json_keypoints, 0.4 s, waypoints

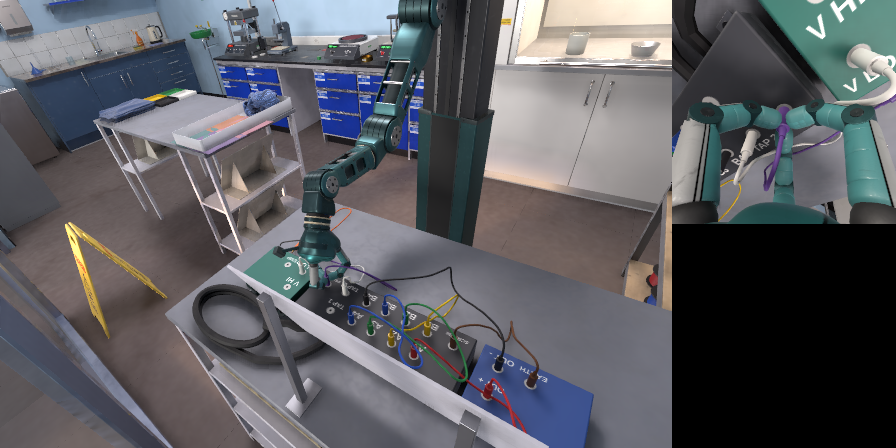R 625 142 888, 1 5 -100, -88 -48 -3, 8, tips 0 -12 135, 10 6 136, -11 6 136. Base. Camera 939 643 1503, -47 -64 -60, -74 66 -12
{"arm": {"points": [623.6, 136.2, 1008.1, 636.9, 148.7, 888.7, 612.6, 135.6, 887.8], "thumb": [0.0, -11.9, 135.2], "index": [9.9, 5.7, 135.7], "middle": [-11.2, 6.4, 135.7]}, "base": [0.0, 0.0, 0.000]}

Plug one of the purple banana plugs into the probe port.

{"arm": {"points": [623.8, 135.5, 1011.1, 632.9, 146.1, 891.5, 615.3, 136.6, 891.0], "thumb": [0.0, -1.3, 127.9], "index": [-5.2, -3.3, 123.0], "middle": [4.4, -2.6, 123.0]}}
